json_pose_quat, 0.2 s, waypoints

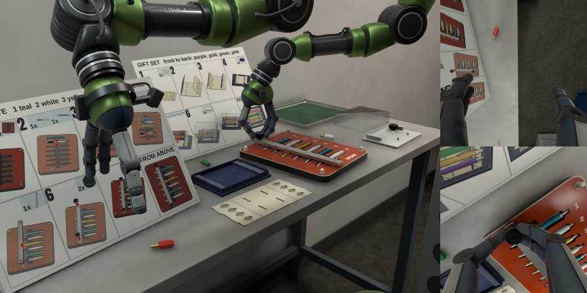R 395 218 58, -3 -8 -100, -43 -90 8, 18, tips 0 -20 145, 12 14 147, -12 16 147. L 120 828 187, 0 0 -100, -99 13 0, 126, tips 0 75 145, 12 -74 147, -12 -74 147. Base. Camera -395 1100 449, 69 -64 -34, -68 -73 -1
{"right": {"position": [0.395, 0.218, 0.058], "rotation": [0.042, 0.975, -0.219, -0.004], "gripper": 0.018, "thumb": [0.000, -0.020, 0.145], "index": [0.012, 0.014, 0.147], "middle": [-0.012, 0.016, 0.147]}, "left": {"position": [0.120, 0.828, 0.187], "rotation": [0.001, 0.659, -0.752, 0.000], "gripper": 0.126, "thumb": [0.000, 0.075, 0.145], "index": [0.012, -0.074, 0.147], "middle": [-0.012, -0.074, 0.147]}, "base": [0.000, 0.000, 0.000]}

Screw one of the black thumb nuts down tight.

{"right": {"position": [0.393, 0.219, 0.061], "rotation": [0.043, 0.998, -0.042, 0.003], "gripper": 0.021, "thumb": [0.000, -0.022, 0.145], "index": [0.012, 0.016, 0.147], "middle": [-0.012, 0.018, 0.147]}}
